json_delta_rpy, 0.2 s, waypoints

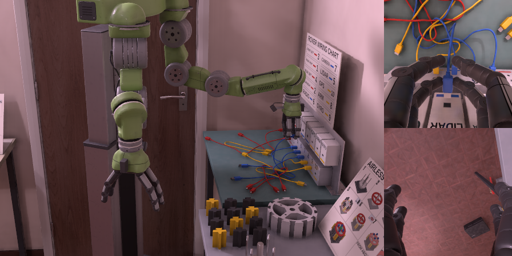R 297 -618 265, 0 0 -100, 100 7 0, 126, tips 18 -74 147, 18 74 147, -18 74 147, -18 -74 147. L 567 267 156, 3 0 -100, -43 90 -2, 8, tips 18 12 146, 18 -11 147, -18 -13 147, -18 14 147. Base. Camera 847 -1629 918, -33 87 -37, 93 36 1

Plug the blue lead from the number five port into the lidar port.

{"right": {"position": {"x": 0.0, "y": 0.1, "z": 0.0}}, "left": {"position": {"x": 0.7, "y": -0.1, "z": -0.4}, "thumb": {"thumb_x": 0.0, "thumb_y": 0.1, "thumb_z": 0.0}, "index": {"index_x": 0.0, "index_y": -0.6, "index_z": -0.2}, "middle": {"middle_x": 0.0, "middle_y": 12.0, "middle_z": -5.0}, "ring": {"ring_x": 0.0, "ring_y": -13.0, "ring_z": -5.0}}, "base": {"forward": 0.1, "left": 0.1, "turn_left": 0.0}}
